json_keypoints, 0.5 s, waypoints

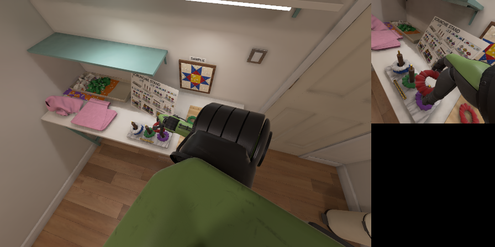R 427 -291 939, 24 25 -94, 71 -71 0, 81, tips 15 -2 125, 24 94 125, 6 94 126, -10 43 56. Base. Head -58 60. Camera 85 -57 1640, 26 -42 -87, -85 -53 0
{"arm": {"points": [398.0, -320.8, 1051.3, 391.5, -255.7, 938.8, 462.9, -327.0, 938.6], "thumb": [14.6, -1.6, 125.0], "index": [24.1, 94.4, 125.4], "middle": [5.8, 94.1, 125.6], "ring": [-10.0, 42.6, 56.0]}, "base": [0.0, 0.0, 0.000], "head": [-1.012, 1.049]}

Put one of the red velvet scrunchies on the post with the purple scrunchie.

{"arm": {"points": [399.7, -322.7, 1003.8, 396.0, -263.0, 891.1, 459.4, -321.6, 891.1], "thumb": [14.8, 8.0, 126.0], "index": [23.0, 88.6, 126.6], "middle": [5.8, 90.7, 125.6], "ring": [-10.0, 43.6, 56.0]}}
